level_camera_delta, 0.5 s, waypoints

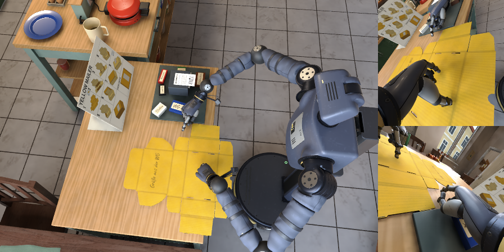R -34 1445 700, -18 92 -36, -68 -38 -63, 0, tips 33 78 94, 29 109 121, 5 40 64, -10 38 59, -22 37 54. L 58 1423 406, 6 100 4, 58 0 -82, 56, tips 15 2 124, 15 -94 125, 6 -43 74, -10 -40 66, -21 -39 59. Base. Camera 2304, -2 90 43, 100 3 0

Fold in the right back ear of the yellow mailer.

R500500500t500500500m500500500r500500500l500500500 L502510501502500513485t500494501i500505501m500501499r500501499l501501499 B500500500
